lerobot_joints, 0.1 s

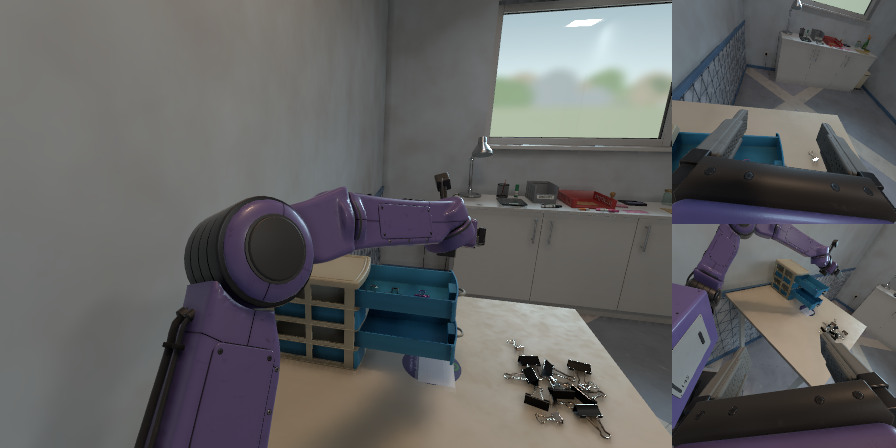R joints 132 69 97 116 133 73 -71, 346 -97 367, 10 90 -42, 90 9 42, 94. L joints 161 26 -7 78 86 31 64, 661 569 293, 74 56 -37, 61 -80 2, 94. Torso joints 507. Camera 97 81 521, 48 83 -27, 86 -50 0
{"right_j1.pos": 132.1, "right_j2.pos": 69.4, "right_j3.pos": 96.6, "right_j4.pos": 116.2, "right_j5.pos": 133.2, "right_j6.pos": 72.6, "right_j7.pos": -70.9, "right_grip.pos": 100, "left_j1.pos": 161.2, "left_j2.pos": 26.3, "left_j3.pos": -6.6, "left_j4.pos": 78.4, "left_j5.pos": 86.4, "left_j6.pos": 31.1, "left_j7.pos": 63.6, "left_grip.pos": 100, "t1.pos": 507.2}

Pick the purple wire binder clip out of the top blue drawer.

{"right_j1.pos": 132.0, "right_j2.pos": 69.5, "right_j3.pos": 96.6, "right_j4.pos": 116.3, "right_j5.pos": 133.2, "right_j6.pos": 72.6, "right_j7.pos": -71.0, "right_grip.pos": 100, "left_j1.pos": 159.6, "left_j2.pos": 31.3, "left_j3.pos": 1.5, "left_j4.pos": 74.3, "left_j5.pos": 87.0, "left_j6.pos": 49.1, "left_j7.pos": 48.8, "left_grip.pos": 100, "t1.pos": 508.1}
